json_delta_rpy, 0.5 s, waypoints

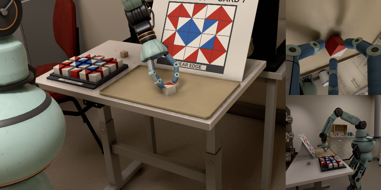R 457 -156 758, -21 -49 -85, -35 -77 53, 41, tips 0 -26 147, 26 15 147, -26 15 147. Base. Camera -538 -780 1312, 72 52 -45, 55 -83 -9

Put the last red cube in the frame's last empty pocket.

{"arm": {"position": {"x": 0.6, "y": -0.4, "z": 34.9}, "rotation": {"roll": 5.7, "pitch": -3.7, "yaw": -8.1}, "grip": 0.31, "thumb": {"thumb_x": 0.0, "thumb_y": -4.2, "thumb_z": -0.1}, "index": {"index_x": 0.5, "index_y": 0.4, "index_z": 0.0}, "middle": {"middle_x": 0.6, "middle_y": -0.4, "middle_z": 0.0}}, "base": {"forward": -0.2, "left": 0.1, "turn_left": 0.0}}
